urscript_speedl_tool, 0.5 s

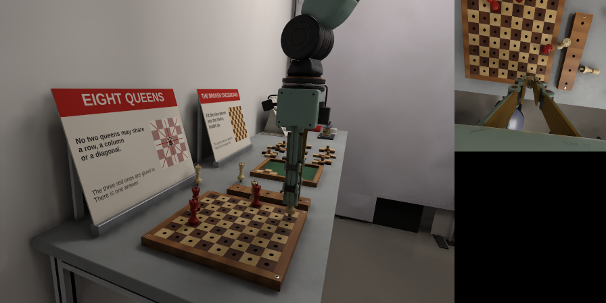R 162 243 602, 0 100 0, 41 0 91, 18. Camera 1181, 1 24 97, 100 -4 0

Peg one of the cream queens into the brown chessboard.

speedl(in_tool([0.001, 0.000, 0.025, 0.00, 0.00, 0.00]), a=5)
rq_move(255)
